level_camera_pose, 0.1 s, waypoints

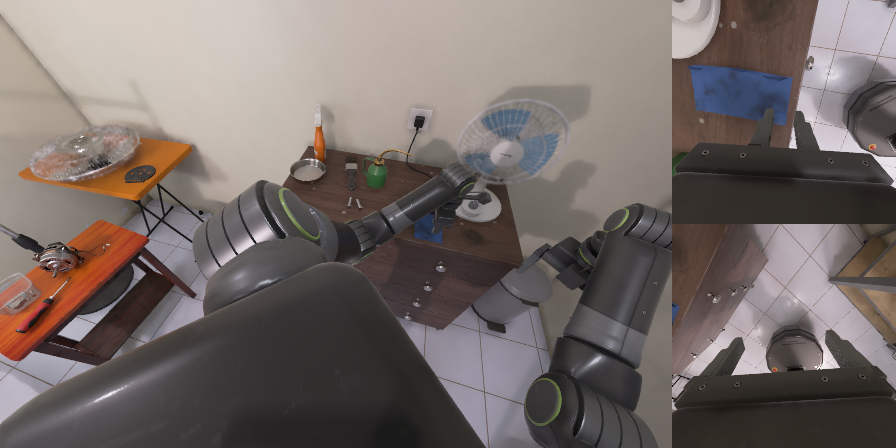R 456 489 217, 0 100 0, 48 0 -88, 110. L 313 583 476, 11 99 13, -22 15 -96, 27. Camera 1468, 0 77 64, 100 0 0
R614622304500600500548500412110 L578646369511599513478515404027

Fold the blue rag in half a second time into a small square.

L578648369511599513478515404027
